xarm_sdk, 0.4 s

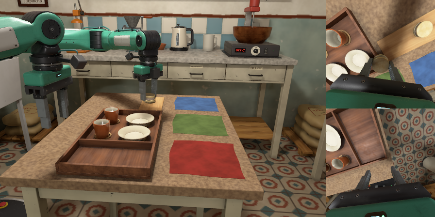R 593 -8 140, 0 0 -100, 18 -98 0, 60. L 638 414 87, 0 0 -100, 34 94 0, 48. Base. Camera 1058 -435 373, -37 87 -34, 92 39 1
right.set_servo_cartesian([592.7, -7.7, 140.2, -179.9, -0.1, 10.1])
right.set_gripper_position(465)
left.set_servo_cartesian([638.4, 413.9, 87.3, -180.0, -0.2, 160.0])
left.set_gripper_position(368)
base.move(0.0, 0.0, 0.0)

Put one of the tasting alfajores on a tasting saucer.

right.set_servo_cartesian([592.5, -7.8, 140.4, -179.9, -0.2, 10.1])
left.set_servo_cartesian([658.2, 337.1, 88.0, -179.9, -0.1, 160.0])
left.set_gripper_position(354)
